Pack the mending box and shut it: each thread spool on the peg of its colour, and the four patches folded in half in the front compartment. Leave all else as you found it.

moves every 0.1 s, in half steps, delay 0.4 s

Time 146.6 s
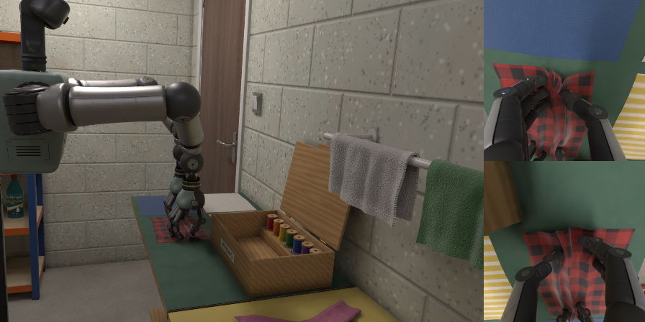C512 R462629572500600500406500467047t500490645i523528647m500554647r477553647e461518508 L450630612500600500594500533017t500503645i523467647m500468647r477471647e405518658

R489502496i500495500m500495500r500495500 L489502496i500505500m500505500r500505500
R490502496i500495500m500495500r500495500 L489502496t500498499i500505500m500505500r500505500
R490502496i500495500m500495500r500495500 L489502496i500505500m500505500r500505500
R489502496i500494500m500495500r500495500 L489504496i500505500m500505500r500505500
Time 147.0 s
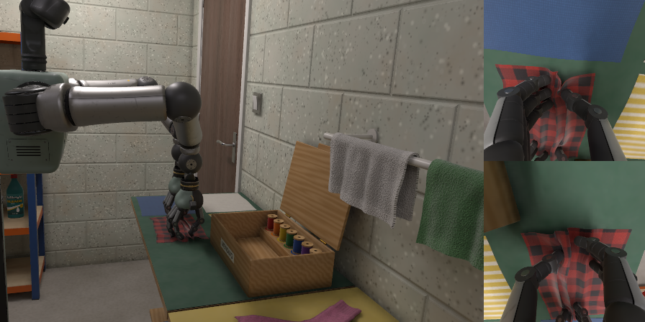C512 R461629571500600500406500467041t500490645i523522647m500548647r477547646e461518508 L449629612500600500594500534013t500504646i523472647m500473647r477476647e405518659

R489502496i500494500m500495500r500495500 L489504496i500505500m500506500r500505500
R490502496i500494500m500495500r500495500 L489502496i500505500m500506500r500505500
R490502496i500494500m500495500r500495500 L489504496i500505500m500506500r500506500
R489502496i500494499m500495500r500495500 L492502497i500505500m500506500r500505500
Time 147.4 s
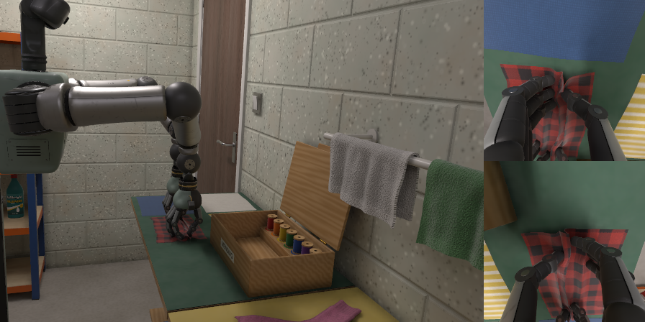C512 R460629571500600500406500467036t500490645i523517647m500543647r477542646e461518507 L447629612500600500594500533009t500504646i523478647m500478647r477481647e405518659

Ri500494499m500495500r500495500 L492502497i500505500m500506500r500506500
R494502497i500494500m500495500r500495500 L494502499i500506500m500507500r500506500
Rm500495500r500495500 Lt500498499i500506499m500507499r500506499
Ri500495500m500495500r500495500 Li500506499m500508499r500507499
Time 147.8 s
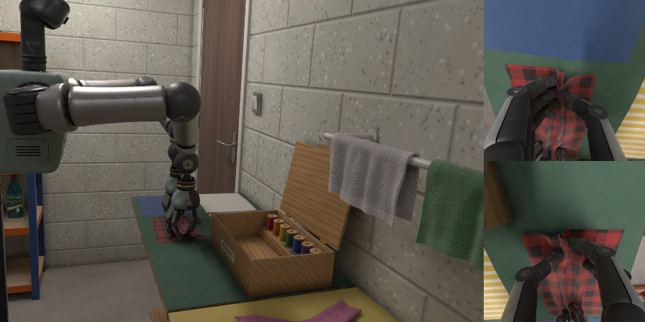C512 R458629570500600500406500467030t500490645i523510647m500537647r477536646e461518507 L446629611500600500594500533003t500504645i523483647m500483647r477487647e404518659

Ri500494500m500495500r500495500 Li500506500m500503499r500507500
Rm500495500r500495500 L498502500t500497499i500506500
Rm500495500r500495500 Li500506500r500507499
Rm500495500r500495500 Li500507499
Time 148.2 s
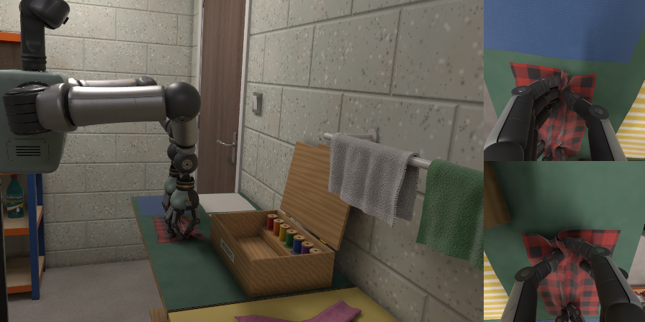C512 R458629570500600500406500467025t500489645i523505647m500533647r477531647e461518507 L446629611500600500594500533002t500506646i523488647m500486648r477491647e404518660

Rm500495500r500495500 Li500507499m500502499
Rm500495500r500495500 Li500508499
Rm500495500r500495500 Lt500491496i500505498m500505498r500506498
Rm500495500r500495500 Lt500485493i500507496m500508497r500509496
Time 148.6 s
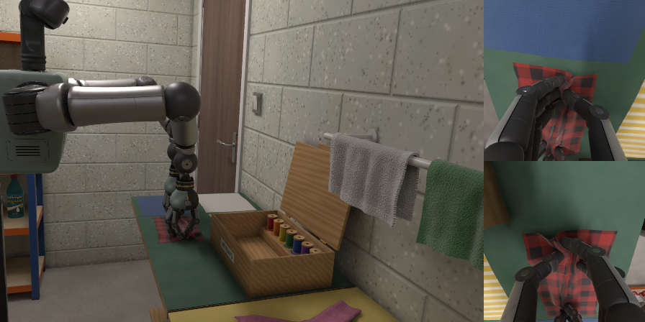C512 R458628570499600499406499467021t500490645i523502648m500528647r477525647e461518507 L446629611500600500594500533002t500506646i523492648m500487648r477496648e404518659

Rm500495500r500495500 Lt500480489i500509494m500511496r500512494
Rm500495500r500495500
Rm500495500r500495500 Li500507497
Rm500495500r500495500 Lr500509496
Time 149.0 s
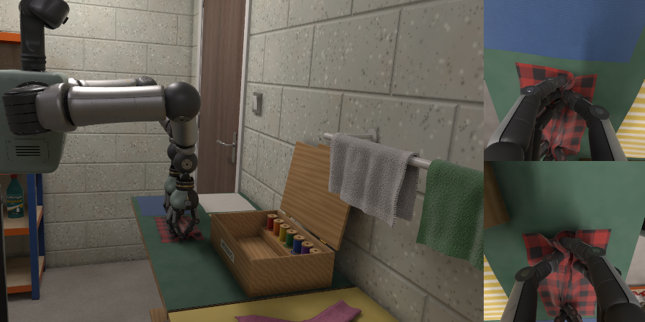C512 R458628570499600499406499467015t500490645i523502648m500522647r477519647e461518507 L446629611500600500594500533001t500506646i523496647m500488647r477496648e404518659

Rm500494500r500495500 L496502501
Rm500493500r500494500
Rm500498499r500494499
Rr500493499
